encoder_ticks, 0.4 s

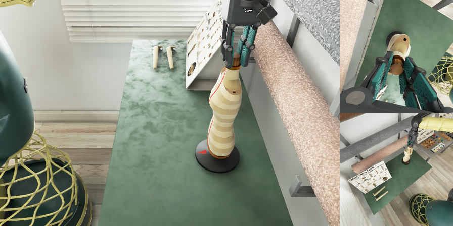R joints 158 39 22 86 138 85 117, 731 -438 362, 1 1 -100, -98 21 0, 25. Torso joints 405. Base. Camera 374 -929 698, 28 70 -66, 93 -36 1
3843,2488,2301,3024,3613,3016,3377,25,405,0,0,2048

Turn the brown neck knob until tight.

3860,2454,2249,3024,3656,2990,3599,0,405,0,0,2048
